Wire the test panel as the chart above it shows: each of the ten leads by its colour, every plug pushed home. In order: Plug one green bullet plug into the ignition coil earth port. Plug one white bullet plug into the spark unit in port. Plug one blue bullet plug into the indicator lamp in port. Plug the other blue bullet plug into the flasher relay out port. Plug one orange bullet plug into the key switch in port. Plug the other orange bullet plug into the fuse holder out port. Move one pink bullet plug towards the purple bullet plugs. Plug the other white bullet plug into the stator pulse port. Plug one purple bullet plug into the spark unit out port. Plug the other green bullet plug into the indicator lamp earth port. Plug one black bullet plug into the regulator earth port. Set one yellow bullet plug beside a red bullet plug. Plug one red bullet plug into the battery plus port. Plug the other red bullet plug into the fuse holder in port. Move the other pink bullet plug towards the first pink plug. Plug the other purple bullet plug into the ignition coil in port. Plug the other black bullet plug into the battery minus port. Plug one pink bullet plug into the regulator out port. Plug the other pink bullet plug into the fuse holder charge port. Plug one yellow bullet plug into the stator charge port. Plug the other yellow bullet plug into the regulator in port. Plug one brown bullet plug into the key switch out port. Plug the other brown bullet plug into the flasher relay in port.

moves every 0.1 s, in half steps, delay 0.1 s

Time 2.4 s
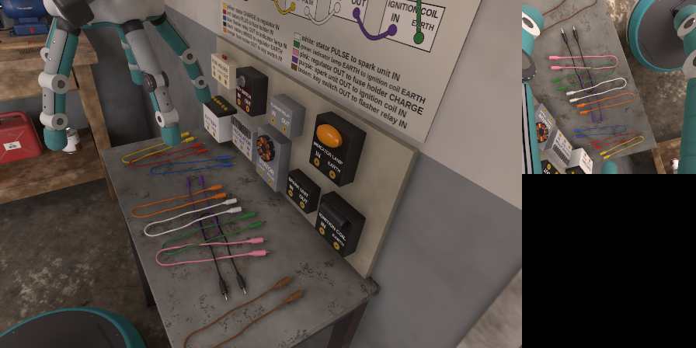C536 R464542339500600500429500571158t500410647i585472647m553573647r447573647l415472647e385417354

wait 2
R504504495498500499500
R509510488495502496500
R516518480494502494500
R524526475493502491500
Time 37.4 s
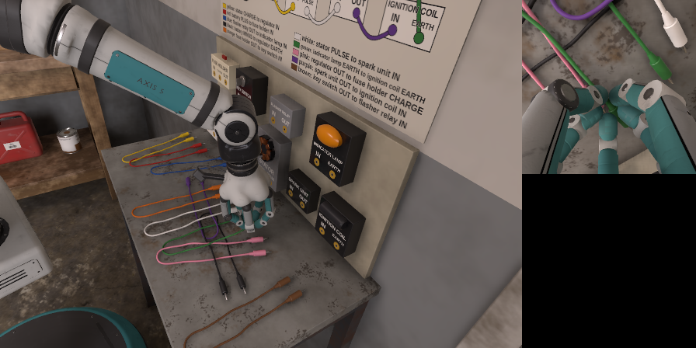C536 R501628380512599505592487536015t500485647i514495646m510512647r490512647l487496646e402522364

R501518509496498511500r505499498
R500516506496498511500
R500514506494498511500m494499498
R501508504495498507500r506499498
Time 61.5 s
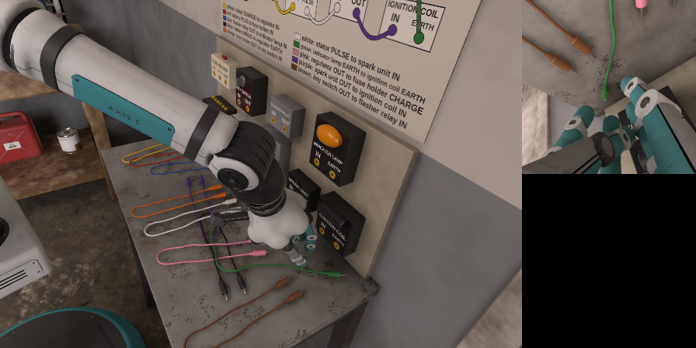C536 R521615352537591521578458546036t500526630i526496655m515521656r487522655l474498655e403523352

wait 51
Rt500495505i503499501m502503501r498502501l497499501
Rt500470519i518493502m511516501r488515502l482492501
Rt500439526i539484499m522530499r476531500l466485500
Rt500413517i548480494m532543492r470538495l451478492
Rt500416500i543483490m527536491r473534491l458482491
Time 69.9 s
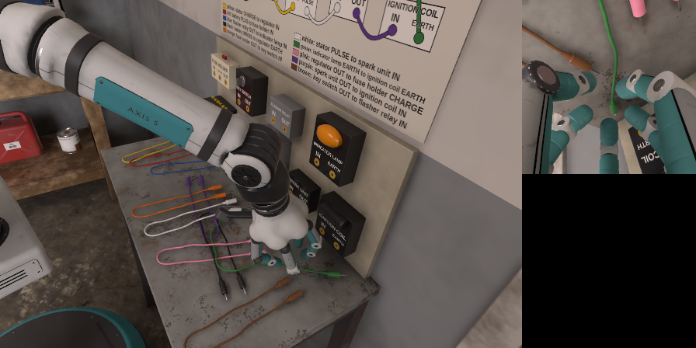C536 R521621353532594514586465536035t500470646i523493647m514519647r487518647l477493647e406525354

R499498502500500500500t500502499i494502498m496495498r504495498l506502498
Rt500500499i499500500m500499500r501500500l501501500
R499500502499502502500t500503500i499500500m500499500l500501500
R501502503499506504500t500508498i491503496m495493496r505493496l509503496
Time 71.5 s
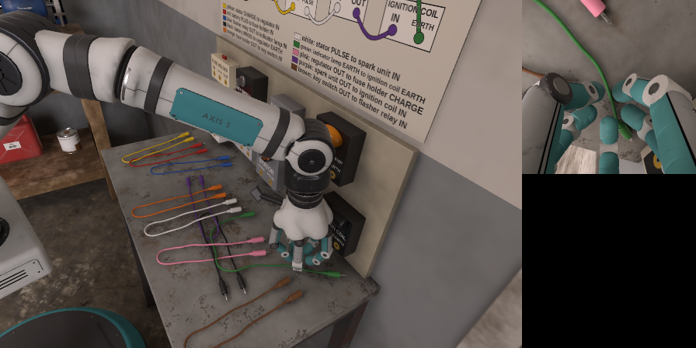C536 R526629358506600501600494508024t500480647i518493647m512516646r489516646l481494647e424537358

R497520501
R497516501
R497510501
hold
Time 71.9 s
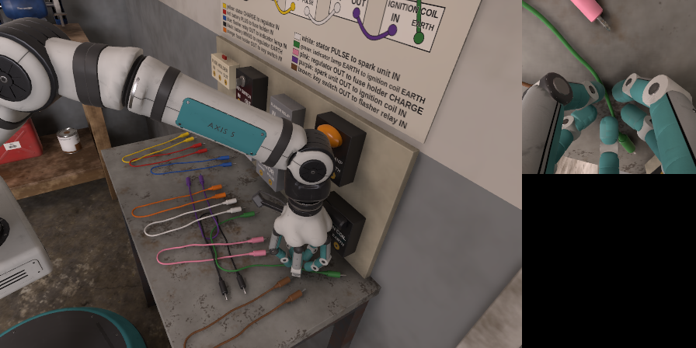C536 R526633359505600501600495507024t500480647i518493647m512516646r489516646l481494647e426539358

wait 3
R498498499
R499500497
R499504497
R498504499
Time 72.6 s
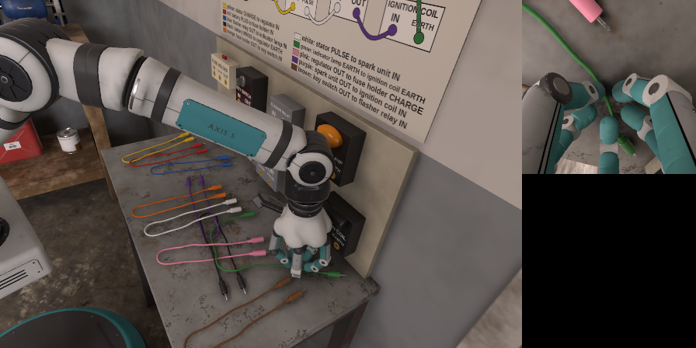C536 R526634358506600501600494507024t500480647i518493647m512516646r489516646l481494647e426539358

R498502499
R498502499
R499504497
R497506497
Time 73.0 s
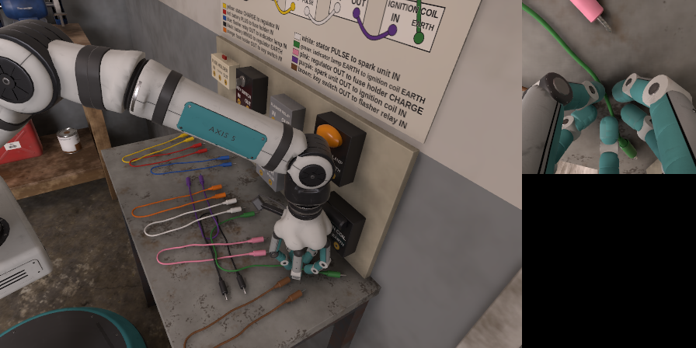C536 R526635358506600501600494507024t500480646i518493647m512516646r489516646l481494647e426540358

R498496499
hold
hold
hold
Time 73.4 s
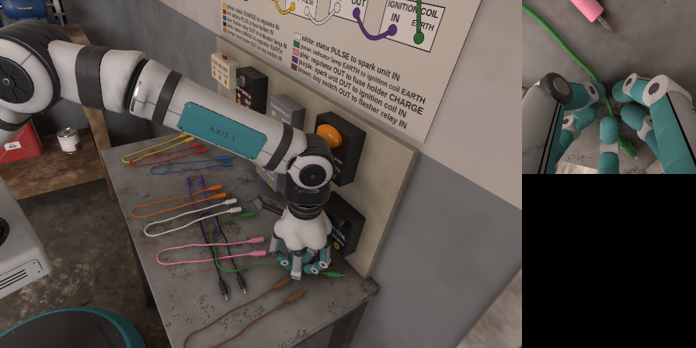C536 R526635358505600501600495507023t500480646i518493647m512516646r489516646l481494647e426540358

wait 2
Rt500503500i497502500m498498500r501498500l504501500
Rt500505500i495502500m497496500r502497500l505502500
Rr502496500l505502500
Rt500505500i495502499m497496500r503496500l506502499
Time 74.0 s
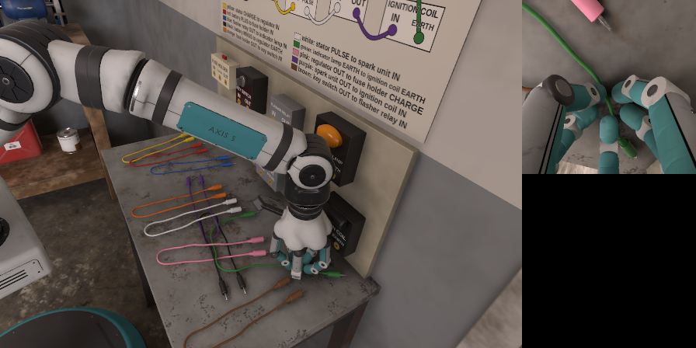C536 R526635358506600501600494507020t500483647i516495647m510515647r489515646l484495647e426540358

Rt500505500i495502500m497496500r503496500l506502500
Rt500505500i495502500m497496500r503496500l505501500
Rt500505500i495501500m497496500r503496500l505501500
Rt500506499i494502500m497495499r503495499l508502501
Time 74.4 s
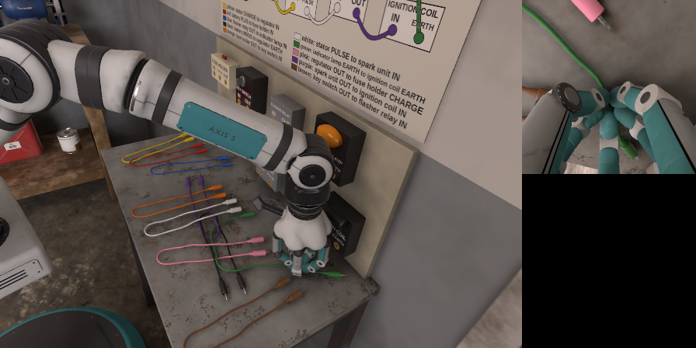C536 R526635358505600501600494507010t500488647i511497647m507510647r492511647l489497647e426540358

Rt500507499i492502501m496494500r504495499l508502501
Rt500508498i491503500m495493501r505493501l510503498
Rt500509499i490503498m494492500r505492501
Rt500511498i490503496m494491497r506491498
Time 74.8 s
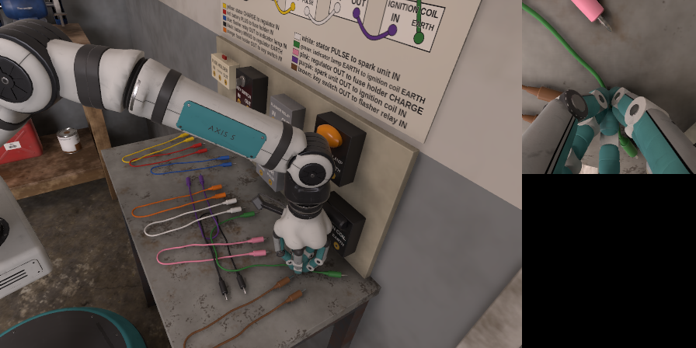C536 R526634358506600501600494507007t500489649i509497651m506509651r494510650l491498651e426540358

Rm493491495r506491496l509503496
Rt500512493i486504494m491488494r508489494l513504494
Rt500517490i480507489m487483489r512483490l521506489
Rt500520488i475508486m485479486r516479486l526508486
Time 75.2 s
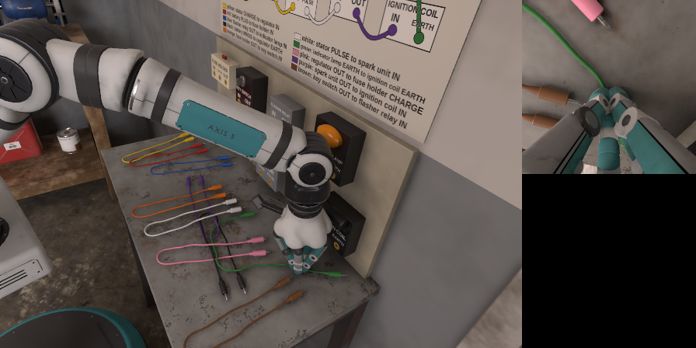C536 R526634358506600501600494507003t500491651i509497651m505508651r494508652l490497652e426540358

Rr515479486
R496504499
R492504497
R488504498
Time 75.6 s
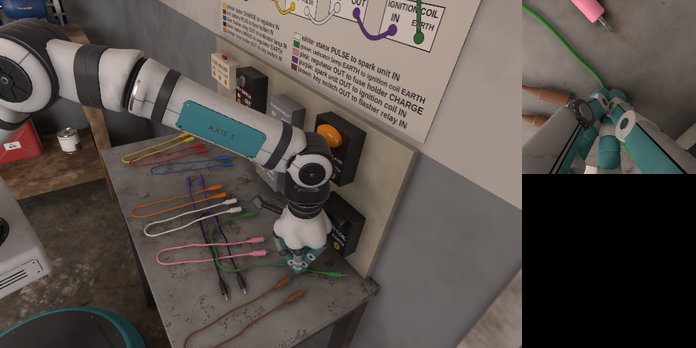C536 R526634358506600501600494507002t500491650i507498651m506508652r496507651l492497651e426540358

R484504496
R482504496
R484504496
R484504496
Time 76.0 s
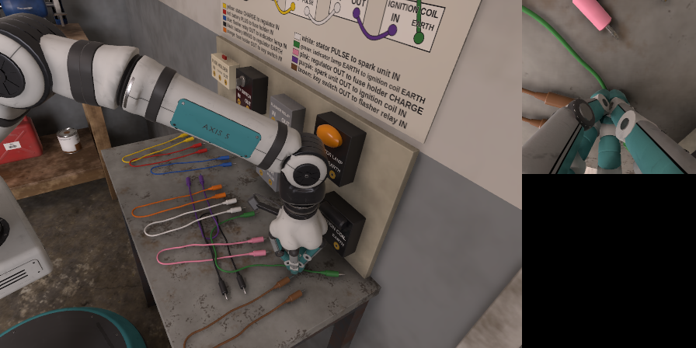C536 R524634358506600501600494507002t500492650i508498651m506508652r496507651l492498651e424538358

R484504498
R484504496
R484504496
R484504496499500502500
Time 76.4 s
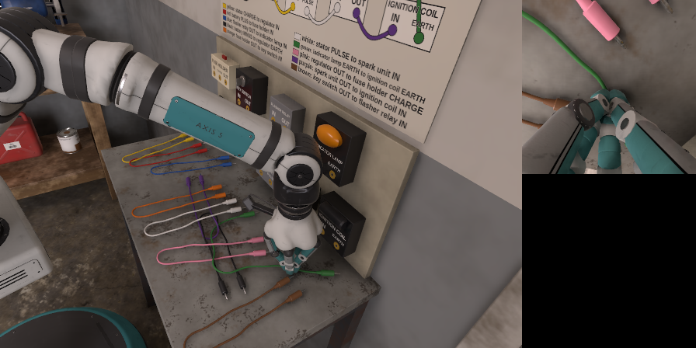C536 R522634357506600501600494507002t500492650i508498651m506508652r496507651l492498651e422536358

R484504496
R484506496
R485506495
R483504494
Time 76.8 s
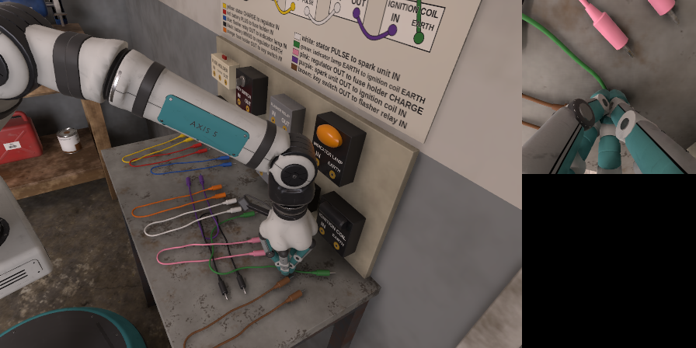C536 R519634357506600501600494507002t500492650i508498651m506508652r496507651l492498651e421535358

R482506496
R484506496
R484504496
R482504496
